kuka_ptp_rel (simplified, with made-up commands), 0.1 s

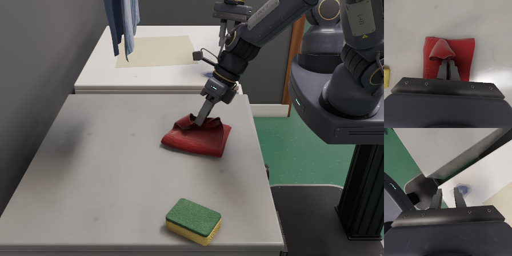R joints 3 17 26 118 -21 42 -28, 393 -78 133, 14 28 -95, 89 -46 0, 29. L joints 16 29 22 121 -92 38 54, 483 236 44, 46 17 -87, -32 -89 -34, 7. Torso joints 503. Camera 504 1103 590, 0 -83 -55, -100 0 0

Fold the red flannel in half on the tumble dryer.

L: PTP_REL {A1 0.01, A2 0.04, A3 0.03, A4 -0.06, A5 0.03, A6 0.03, A7 -0.04}
L: GRIP(4.5)
